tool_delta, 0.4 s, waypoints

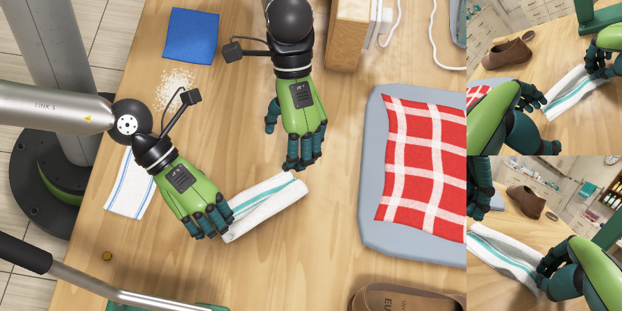R -2 970 427, 37 92 -15, 57 -35 -74, 1, tips 17 42 122, 21 58 126, 4 57 125, -12 53 122, -28 55 109. L 98 926 540, -16 99 -6, -40 -1 92, 62, tips 15 -8 124, 21 -85 125, 4 -86 125, -12 -86 122, -27 -88 109. Camera 1865, 2 87 49, 100 -2 0

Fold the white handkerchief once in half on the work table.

R499505502502498500542t498473502i500516500m500517500r500519500l500519500 L500500500t500501500i500500500m500500500r500500500l500500500
